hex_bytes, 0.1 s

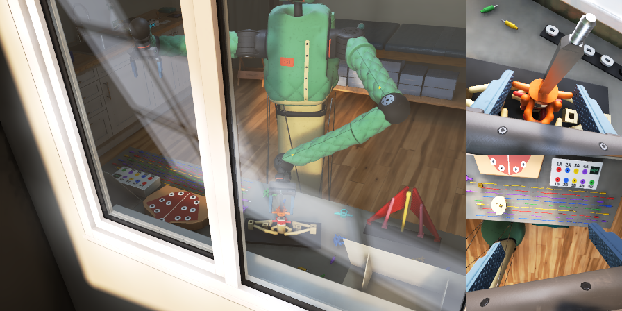R -434 707 1863, 0 100 0, -98 0 22, 110. L 117 1185 1433, -13 68 -72, -98 0 18, 77. Base. Camera 2097, -4 53 85, 100 7 0

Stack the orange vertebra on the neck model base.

8008008008008008000007C580083680080080062C800800800
